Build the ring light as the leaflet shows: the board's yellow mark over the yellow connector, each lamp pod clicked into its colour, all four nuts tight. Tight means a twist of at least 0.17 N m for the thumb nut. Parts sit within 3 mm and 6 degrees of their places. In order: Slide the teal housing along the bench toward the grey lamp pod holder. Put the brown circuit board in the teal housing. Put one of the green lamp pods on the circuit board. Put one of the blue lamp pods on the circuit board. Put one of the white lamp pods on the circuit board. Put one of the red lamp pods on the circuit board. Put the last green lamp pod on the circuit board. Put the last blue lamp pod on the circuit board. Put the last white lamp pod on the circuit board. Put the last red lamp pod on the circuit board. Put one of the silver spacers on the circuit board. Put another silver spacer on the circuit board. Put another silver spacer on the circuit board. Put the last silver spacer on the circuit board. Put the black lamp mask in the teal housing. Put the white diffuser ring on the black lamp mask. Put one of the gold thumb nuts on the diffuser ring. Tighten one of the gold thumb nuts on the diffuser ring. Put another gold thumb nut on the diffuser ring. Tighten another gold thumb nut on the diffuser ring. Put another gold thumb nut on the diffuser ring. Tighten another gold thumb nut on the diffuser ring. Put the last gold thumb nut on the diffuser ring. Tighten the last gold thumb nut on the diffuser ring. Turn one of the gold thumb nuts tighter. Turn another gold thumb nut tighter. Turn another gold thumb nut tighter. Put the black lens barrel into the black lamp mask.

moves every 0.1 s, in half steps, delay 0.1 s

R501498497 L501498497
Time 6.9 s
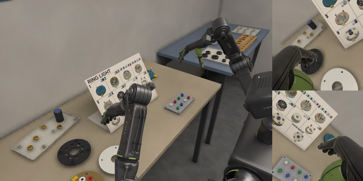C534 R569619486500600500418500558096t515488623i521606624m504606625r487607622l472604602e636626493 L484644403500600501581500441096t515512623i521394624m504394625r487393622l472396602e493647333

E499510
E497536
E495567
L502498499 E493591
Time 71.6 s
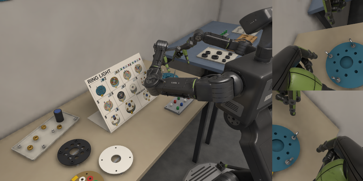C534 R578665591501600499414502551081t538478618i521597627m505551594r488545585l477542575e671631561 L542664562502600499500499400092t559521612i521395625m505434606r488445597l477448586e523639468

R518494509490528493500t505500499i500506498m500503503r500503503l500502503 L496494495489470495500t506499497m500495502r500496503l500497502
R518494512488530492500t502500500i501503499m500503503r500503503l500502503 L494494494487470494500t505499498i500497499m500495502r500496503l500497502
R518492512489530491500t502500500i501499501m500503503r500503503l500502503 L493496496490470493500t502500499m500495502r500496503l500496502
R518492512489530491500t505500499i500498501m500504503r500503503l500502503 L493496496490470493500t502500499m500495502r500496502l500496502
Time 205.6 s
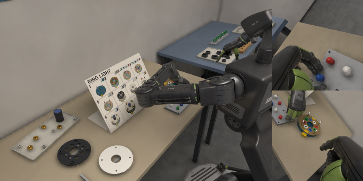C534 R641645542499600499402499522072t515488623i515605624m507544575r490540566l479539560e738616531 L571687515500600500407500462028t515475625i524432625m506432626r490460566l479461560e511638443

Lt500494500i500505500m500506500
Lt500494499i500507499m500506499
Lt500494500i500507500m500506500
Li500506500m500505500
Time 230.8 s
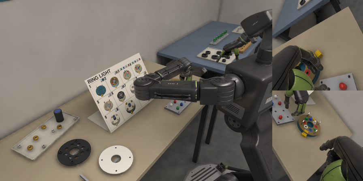C534 R641645542499600499402499522072t515488623i515605624m507544575r490540566l479539560e738616531 L578673514501600501464501407029t515475624i524432625m506432625r490459566l479461560e509627443

L512510470500480500500
L509524479500490500500
L506530487
L502526494
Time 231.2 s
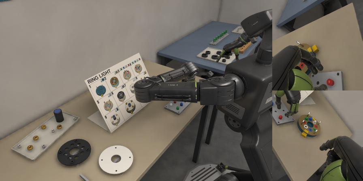C534 R641645542499600499402499522072t515488623i515605624m507544575r490540566l479539560e738616531 L580677509501600501476501403029t515475624i524432625m506432625r490459566l479461560e509630442

L500518496
hold
hold
hold
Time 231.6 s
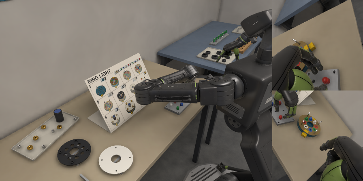C534 R641645542499600499402499522072t515488623i515605624m507544575r490540566l479539560e738616531 L581680509501600501476501403029t515475624i524432625m506432625r490459566l479461560e509633442

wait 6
L498508499e501498503
L498518499
L499524497
L498524496499500502500
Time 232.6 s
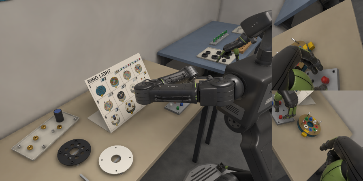C534 R641645542499600499402499522072t515488623i515605624m507544575r490540566l479539560e738617531 L581682509501600501476501403029t515475624i524432625m506432625r490459566l479461560e509633442

L499522497
L499514497
L499506497
hold
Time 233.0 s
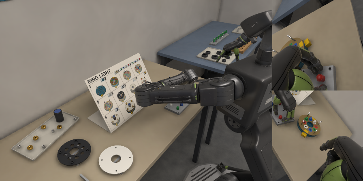C534 R641645542499600499402499522072t515488623i515605624m507544575r490540566l479539560e738617531 L580687509500600500476500403029t515475624i524432625m506432625r490459566l479461560e510636442

hold
Lt500496500i500504500m500505500
hold
Lt500496500i500505500m500505500
Lt500497500i500505500m500505500
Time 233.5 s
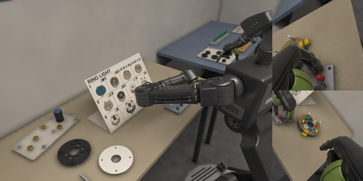C534 R641645542499600499402499522072t515488623i515605624m507544575r490540566l479539560e738617531 L580687509500600500476500403022t515472624i524435625m506435625r490459566l479461560e510636441

Lt500497500i500505500m500505500
Lt500497500i500505500m500505500
Lt500497500i500505500m500506500
Lt500496500i500505500m500501499
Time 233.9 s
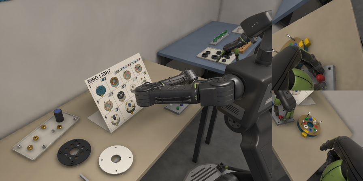C534 R641645542499600499402499522072t515488623i515605624m507544575r490540566l479539560e738617531 L580687509500600500476500403013t515469624i524441625m506441626r490459566l479461560e510636441

Lt500501500i500505500m500500499
Lt500498499i500501499m500504498
Lt501493498i499502498m500506498r500500499l500500498
L499500497t501491498r500500497
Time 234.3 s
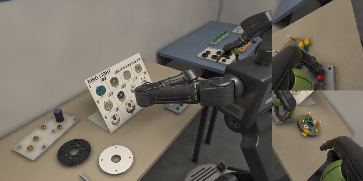C534 R641645542499600499402499522072t515488623i515605624m507544575r490540566l479539560e738617531 L580687509500600500476500403011t515469624i524444626m507442625r490459566l479461560e510636442

Li499503499l501500497
Lt500493498r500500497
Lm499505498r500500497l501499498
Ll500500498
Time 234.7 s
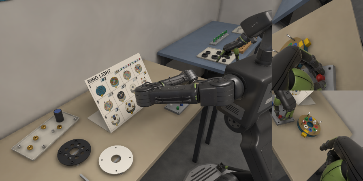C534 R641645542499600499402499522072t515488623i515605624m507544575r490540566l479539560e738617531 L580687509500600500476500403009t515467624i524443625m507442625r490459562l479461556e510636442

Lr500500497l500500498
hold
Lr500499497l500499498
hold
hold
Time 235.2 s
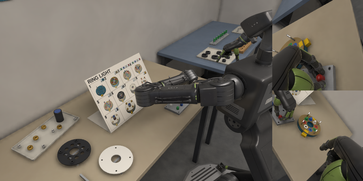C534 R641645542499600499402499522072t515488623i515605624m507544575r490540566l479539560e738617531 L580687509500600500476500403009t515467624i524443625m506442625r490459558l479460553e510636442

Lr500499499l500499498
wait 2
L499492497
L501486498
L501482498
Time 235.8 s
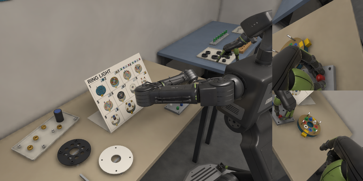C534 R641645542499600499402499522072t515488623i515605624m507544575r490540566l479539560e738617531 L580686509500600500476500403009t515467624i524443625m506443625r490458557l478459551e510636442

L499478497
L499476497
L499472497
L500460500
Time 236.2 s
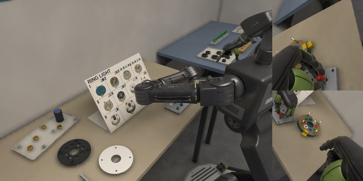C534 R641645542499600499402499522072t515488623i515605624m507544575r490540566l479539560e738617531 L580682509500600500476500403009t515467624i524444625m506443625r490458557l478459551e509634442

L497450505
L490456527
L481470552500498500500e504476524
L476484570
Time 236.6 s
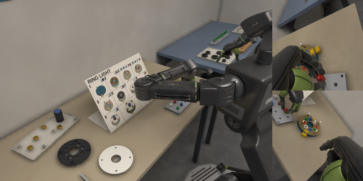C534 R641645542499600499402499522072t515488623i515605624m507544575r490540566l479539560e738617531 L579673513500600500476500403009t515467624i524444625m506443625r490458557l478459551e509629444

L472496580501496498500
L472498580501496498500
L470498576500496500500t500491498i499504499r499499499
L471496574t500490497i499505498m500506498e517494537
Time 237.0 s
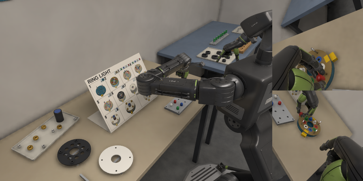C534 R641645542499600499402499522072t515488623i515605624m507544575r490540566l479539560e738617531 L573672531501600500478500402009t515467624i524444625m506443625r490458557l478459551e512627452

L471498574502496501500
L471498574
L474500569501496498500t500490497
L477498561
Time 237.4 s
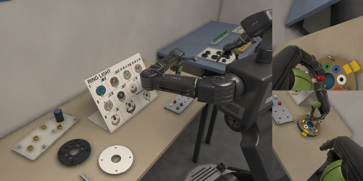C534 R641645542499600499402499522072t515488623i515605624m507544575r490540566l479539560e738616531 L567672548501600499481500402008t515467624i524444625m506443626r490457556l478459551e516626461

L482504550502498501500
L488514533
L496524517
L498528506t500492498i499503499m500505498e504508505
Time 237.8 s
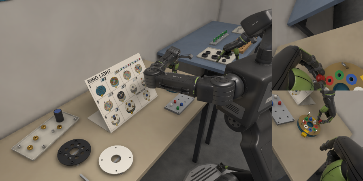C534 R641645542499600499402499522072t515488623i515605624m507544575r490540566l479539560e738616531 L564674558501600499482500402008t515467624i524444625m506443626r490457556l478459551e521627467

L499528502t500493498m500504498
L499522497
R499496497 L500514496
L499508497
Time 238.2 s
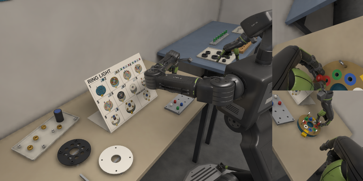C534 R641645542499600499402499522072t515488623i515605624m507544575r490540566l479539560e738617531 L564680559501600500482500402009t515467624i523444625m507442626r490457556l478459551e521630468

hold
hold
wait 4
L499498497501498503500
L499500497500498504500
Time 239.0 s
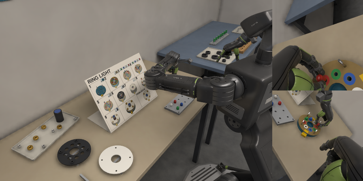C534 R641645542499600499402499522072t515488623i515605624m507544575r490540566l479539560e738617531 L564681559501600500482500402009t515467624i523444625m507442626r490457556l478459551e522630468

L499500497500500504500
L498500499498500506500
L498500499498500506500
L501500498500500504500
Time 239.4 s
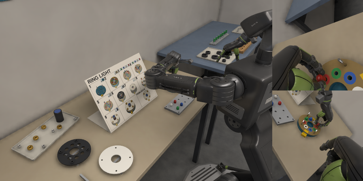C534 R641645542499600499402499522072t515488623i515605624m507544575r490540566l479539560e738617531 L564681559496600499483498402009t515467624i523444625m507442626r490457556l478459551e522630469

L499498497501500503500
hold
hold
hold
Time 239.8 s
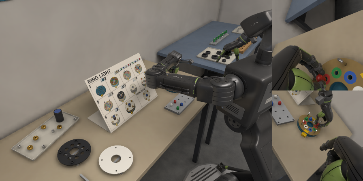C534 R641645542499600499402499522072t515488623i515605624m507544575r490540566l479539560e738617531 L564682559494600499483498401009t515467624i523444625m507442626r490457556l478459551e522630469

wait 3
L501498498
L501500498
L501504498
L501504498
L501504498
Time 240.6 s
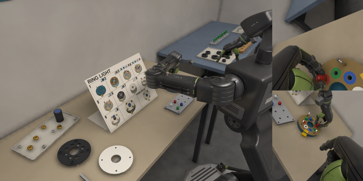C534 R641645542499600499402499522072t515488623i515605624m507544575r490540566l479539560e738617531 L564682559494600499483498402009t515467624i523444625m507442626r490457556l478459551e523630470

L499504497t501493498i500502500
L499504497
L498504496
L499504497
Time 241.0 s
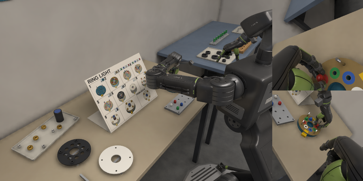C534 R641645542499600499402499522072t515488623i515605624m507544575r490540566l479539560e738617531 L564684559495600499483498402009t515467624i524443626m507442626r490457556l478459551e523631470

L499504497
L498504499
L498504499
hold
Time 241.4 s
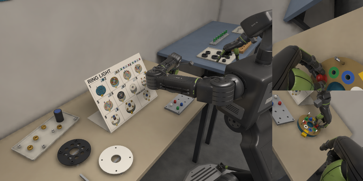C534 R641645542499600499402499522072t515488623i515605624m507544575r490540566l479539560e738617531 L564685559495600499483498401009t515467624i524444626m507442626r490457556l478459551e523631470

Lt500492497i499503498m499505498
Lt501490497i499504498
Lt501489497m499506498
Lt501490497i499503499m500505498
Lt501489497
Li499504499
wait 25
Lt500491498i500503499m500504499
Lt500497499i500501499m500502499
Lt500501500i500499500m500499500
Lt500503500i500497500m500497500
Lt500505500i500495500m500495500
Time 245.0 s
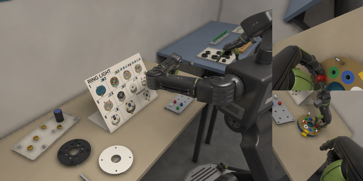C534 R641645542499600499402499522072t515488623i515605624m507544575r490540566l479539560e738617531 L564685559494600499483498402011t515468624i524443625m506442626r490457556l478459551e523632470

Lt500509500i501487500m500488499r500502504l501502502
Lt500506500i500486500m500491499r500501503l500502505
Lt500502500i499487500r501503504l501502505
Lr500501505l500500503
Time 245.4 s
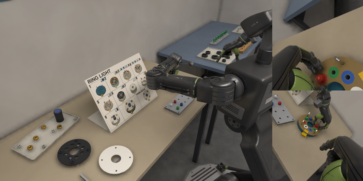C534 R641645542499600499402499522072t515488623i515605624m507544575r490540566l479539560e738617531 L564685559494600499483498402030t515476624i524431625m506432625r490459559l478461554e523632470

Li500496501l500500502
Lr500499503l500500502
L499492497i500499501r500500502
L499482497i500500501r500500502l500500502
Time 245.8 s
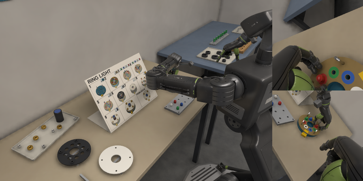C534 R641645542499600499402499522072t515488623i515605624m507544575r490540566l479539560e738617531 L564685559495600499483498401031t515475624i523427625m507431625r490460564l478461558e523632470

L499468497i500503500
L498456496i500505500
L500454488500504500500l501500501
L500460478500510500500
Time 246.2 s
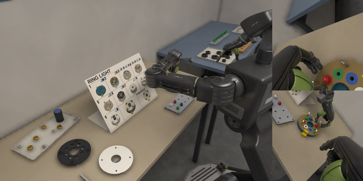C534 R641645542499600499402499522072t515488623i515605624m507544575r490540566l479539560e738617531 L564678559494600499483498402030t515475624i523430626m507431625r490460566l478461559e522629469

L499476461500518500500
L497490441499526497500e472494458
L497498431499530497500
L495498430499532497500
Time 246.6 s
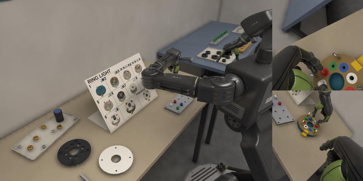C534 R641644542498600499402499522072t515488623i515605624m507544575r490540566l479539560e738616531 L564674549495600500467498405029t515475624i523431626m507431625r490460566l479461560e518626463

L498500430498532499500
L497496431498532499500
L497496431499534497500
L495496430499534497500
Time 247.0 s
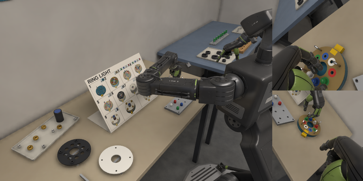C534 R641645542498600499402499522072t515488623i515605624m507544575r490540566l479539560e738616531 L563674534496600501445498416029t515475624i523431626m506431625r490460566l479461560e512627451

L496498428497532498500
L496498428497532498500
L496496428499532497500
L496498428498532499500
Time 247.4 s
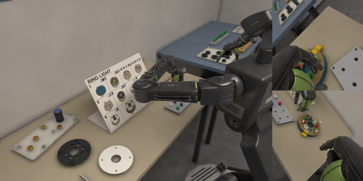C534 R641645542499600499402499522072t515488623i515605624m507544575r490540566l479539560e738616531 L562673518497600501426499433029t515475624i523431626m507431625r490460566l479461560e508628439

L498498430498532499500
L497498431497532498500e493494455
L495498430497532498500
L494500427498532499500
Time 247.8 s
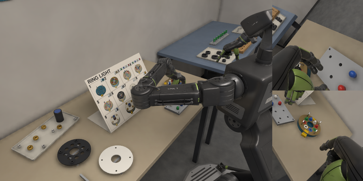C534 R641645542499600499402499522072t515488623i515605624m507544575r490540566l479539560e738616531 L561673503498600501412499453029t515475624i523431626m507431625r490460566l479461560e506628428

L495500430499532497500
L497500434499532497500
L498502444498530499500
L498506456497524498500
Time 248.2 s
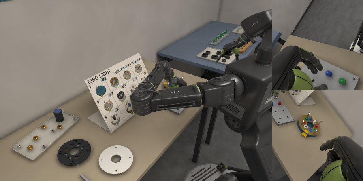C534 R641644542499600499402499522072t515488623i515605624m507544575r490540566l479539560e738616531 L560673488500600501403500476029t515475624i523431626m507431625r490460566l479461560e506628418

L498516470498514499500
L499528483
L501528491
L500520496
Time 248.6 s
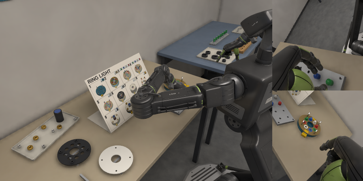C534 R641644542499600499402499522072t515488623i515605624m507544575r490540566l479539560e738616531 L559678482501600500401501485029t515475624i523431626m507431625r490460566l479461560e506629414

L500510500
hold
hold
hold
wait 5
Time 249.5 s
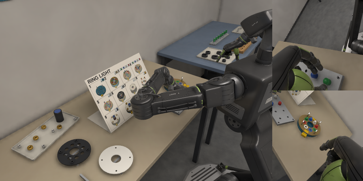C534 R641644542499600499402499522072t515488623i515605624m507544575r490540566l479539560e738616531 L559680483501600500401501484029t515475624i523431626m507431625r490460566l479461560e506630414

hold
L499504497
L499510497
L497516498
L496522500
L497522498
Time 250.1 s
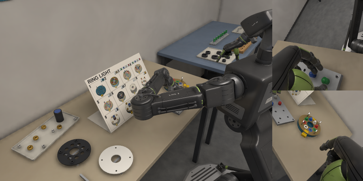C534 R641644542499600499402499522072t515488623i515605624m507544575r490540566l479539560e738616531 L559682482500600500401500484029t515475624i523431626m507431625r490460566l479461560e507630413

L499518497
L499514497499500502500
L501508498
L500504500
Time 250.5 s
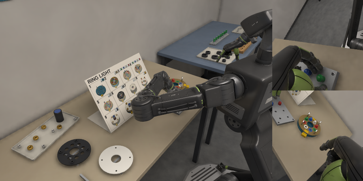C534 R641644542499600499402499522072t515488623i515605624m507544575r490540566l479539560e738616531 L559687482500600500401500484029t515475624i523431626m507431625r490460566l479461560e507632413

hold
hold
Lt500496500i500505500m500504500
hold
Li500506499m500504500
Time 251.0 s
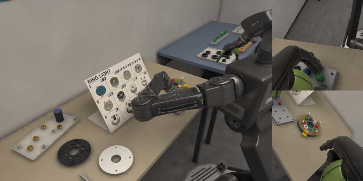C534 R641644542499600499402499522072t515488623i515605624m507544575r490540566l479539560e738616531 L559687482500600499401500484027t515474624i523432626m506432625r490460566l479461560e507632414

Lt500497500i500506499m500504500
Lt500497500i500505500m500504500
Lt500497500m500504500
Lt500496500i500504500m500504500
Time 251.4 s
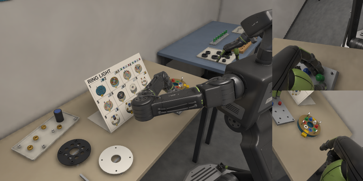C534 R641644542499600499402499522072t515488623i515605624m507544575r490540566l479539560e738616531 L558687482500600499401500484017t515470624i524439625m506438625r490460566l479461560e507632414

Lt500496500i500499500m500504500
Lt500496500i500499500m500504500
Lt500499500i500501500m499500500
Lt500495498i500504499m500502498r500500499l500500499
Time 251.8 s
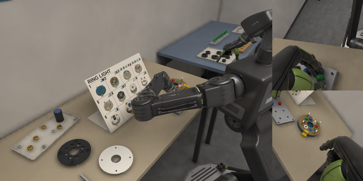C534 R641644542499600499402499522072t515488623i515605624m507544575r490540566l479539560e738616531 L559687482500600500401500484012t516467624i523440625m507441625r490460566l479461560e507632414

Lt500491497i499506498m500504498r500500497l500500497
Lt500490497m500505498
Lr500500497l501500497
Lm499505498r500500497l501499498
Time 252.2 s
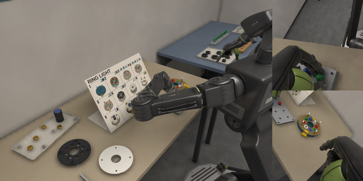C534 R641644542499600499402499522072t515488623i515605624m507544575r490540566l479539560e738616531 L558687482500600499401500484009t515466624i523443625m506441625r490460563l479461557e507632414

Ll501499498
Lt501490497r500500497l500500498
hold
Li500504499r500499497l500500498
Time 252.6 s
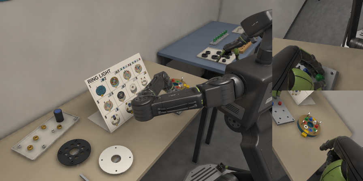C534 R641644542499600499402499522072t515488623i515605624m507544575r490540566l479539560e738616531 L558687482500600499401500484009t515466624i523443625m506442625r490460560l479460554e507632414

hold
L501494498
L501488498t500491497m500505498r500499498l500499499
L501480498
L501478498e497486501
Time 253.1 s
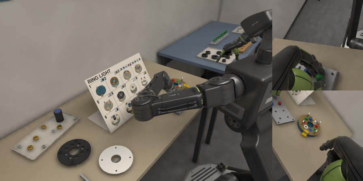C534 R641644542499600499402499522072t515488623i515605624m507544575r490540566l479539560e738616531 L559686482500600500401500484008t516465624i524443625m506442625r490459557l479460552e507632414

L501474498r499499499l500499499
L500468500
L502458504
L502450511
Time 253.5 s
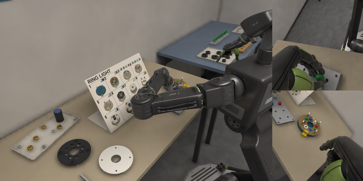C534 R641644542499600499402499522072t515488623i515605624m507544575r490540566l479539560e738617531 L559681482500600500401500484008t516465624i524443625m506441625r490458556l478458551e506629414

L505456529500492500500
L507472548500478500500
L510488566498470499500
L511496579500468500500
